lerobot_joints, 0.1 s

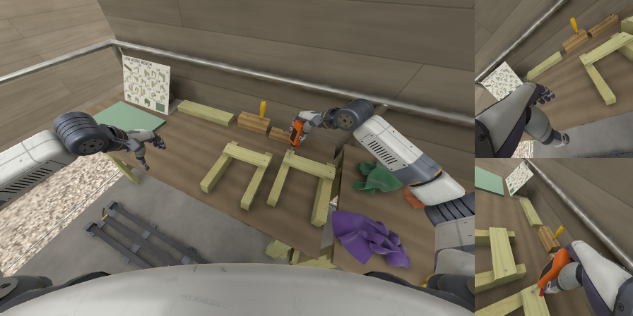R joints 44 53 -40 104 60 -59 20, 597 -238 239, 9 18 -98, 94 32 14, 39, tips 9 14 127, 21 69 129, 3 67 124, -10 42 58, -22 41 53. L joints 37 74 -37 128 60 -67 35, 468 289 254, 0 0 -100, -97 26 0, 81, tips 15 1 124, 21 -95 125, 4 -95 126, -12 -96 122, -28 -97 106. Torso joints 740. Base. Head 0 52. Camera 121 2 685, 62 0 -79, 0 -100 0
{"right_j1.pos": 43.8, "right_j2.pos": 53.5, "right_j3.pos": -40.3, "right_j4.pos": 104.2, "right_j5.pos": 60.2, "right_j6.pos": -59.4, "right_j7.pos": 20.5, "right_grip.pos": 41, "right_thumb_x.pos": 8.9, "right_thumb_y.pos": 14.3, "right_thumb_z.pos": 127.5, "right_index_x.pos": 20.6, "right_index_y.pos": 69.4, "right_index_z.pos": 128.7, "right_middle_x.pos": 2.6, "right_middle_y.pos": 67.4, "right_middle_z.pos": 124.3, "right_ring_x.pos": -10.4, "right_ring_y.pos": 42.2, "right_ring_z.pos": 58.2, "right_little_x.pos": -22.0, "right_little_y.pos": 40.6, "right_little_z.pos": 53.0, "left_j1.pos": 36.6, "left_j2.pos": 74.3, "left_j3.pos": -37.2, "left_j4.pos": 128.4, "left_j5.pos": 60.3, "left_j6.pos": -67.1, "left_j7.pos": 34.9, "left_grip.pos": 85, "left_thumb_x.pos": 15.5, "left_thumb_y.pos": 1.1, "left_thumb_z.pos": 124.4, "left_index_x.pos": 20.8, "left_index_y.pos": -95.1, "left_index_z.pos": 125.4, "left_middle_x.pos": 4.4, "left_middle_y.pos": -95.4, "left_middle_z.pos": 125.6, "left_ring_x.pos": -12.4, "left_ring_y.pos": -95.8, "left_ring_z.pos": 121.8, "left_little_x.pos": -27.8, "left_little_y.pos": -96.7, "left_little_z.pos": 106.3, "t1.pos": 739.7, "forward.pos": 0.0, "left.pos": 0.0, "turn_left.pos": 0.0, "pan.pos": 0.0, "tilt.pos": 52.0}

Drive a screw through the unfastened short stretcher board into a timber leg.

{"right_j1.pos": 42.4, "right_j2.pos": 52.9, "right_j3.pos": -41.0, "right_j4.pos": 103.1, "right_j5.pos": 58.9, "right_j6.pos": -58.2, "right_j7.pos": 21.1, "right_grip.pos": 25, "right_thumb_x.pos": 11.5, "right_thumb_y.pos": 35.8, "right_thumb_z.pos": 126.7, "right_index_x.pos": 20.1, "right_index_y.pos": 61.6, "right_index_z.pos": 127.7, "right_middle_x.pos": 3.7, "right_middle_y.pos": 52.9, "right_middle_z.pos": 118.4, "right_ring_x.pos": -10.0, "right_ring_y.pos": 42.3, "right_ring_z.pos": 58.0, "right_little_x.pos": -21.7, "right_little_y.pos": 40.6, "right_little_z.pos": 53.0, "left_j1.pos": 37.2, "left_j2.pos": 73.4, "left_j3.pos": -37.4, "left_j4.pos": 127.8, "left_j5.pos": 60.2, "left_j6.pos": -67.8, "left_j7.pos": 34.6, "left_grip.pos": 85, "left_thumb_x.pos": 15.5, "left_thumb_y.pos": 1.3, "left_thumb_z.pos": 124.3, "left_index_x.pos": 20.6, "left_index_y.pos": -95.0, "left_index_z.pos": 125.7, "left_middle_x.pos": 4.4, "left_middle_y.pos": -95.6, "left_middle_z.pos": 125.6, "left_ring_x.pos": -12.3, "left_ring_y.pos": -95.1, "left_ring_z.pos": 121.8, "left_little_x.pos": -27.6, "left_little_y.pos": -96.3, "left_little_z.pos": 106.3, "t1.pos": 738.9, "forward.pos": 0.0, "left.pos": 0.1, "turn_left.pos": 0.0, "pan.pos": -0.2, "tilt.pos": 52.0}
